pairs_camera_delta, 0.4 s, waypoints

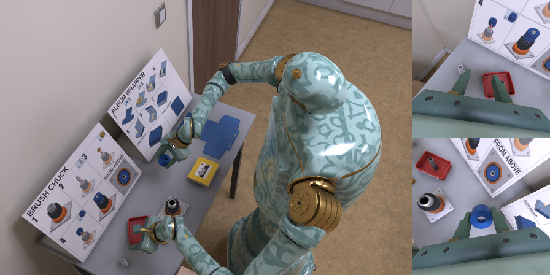R -164 89 1422, -55 59 59, -62 -76 18, 43. L -249 355 1271, -70 34 63, 14 -79 59, 48. Base. Camera 2137, 1 -60 -80

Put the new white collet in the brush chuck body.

R: position x=+0 y=+0 z=+0 grip=-9 | L: position x=-14 y=+50 z=-22 rotation rx=+0.2 ry=-3.4 rz=-4.7 grip=-1 | base forward=+0 left=+0 turn_left=+0.0
